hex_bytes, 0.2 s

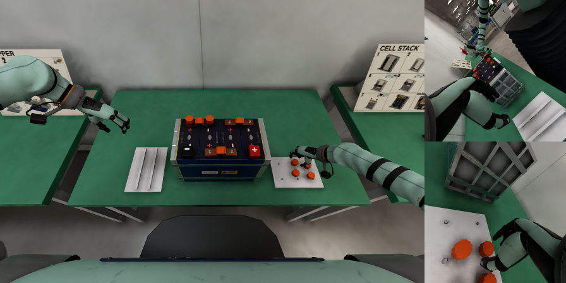R 358 662 329, 0 100 0, -64 0 76, 26, tips 12 13 104, 13 66 106, 5 36 62. L -294 422 314, 0 100 0, -100 0 -1, 38, tips 13 -14 104, 18 -65 105, 3 -65 105. Base. Head 0 54. Camera 704, 0 84 54, 100 0 0

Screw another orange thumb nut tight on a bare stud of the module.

7FA80284F800800800AE0800800800800800800800800800800800800800800800873800800800800800800800800800800800800800800
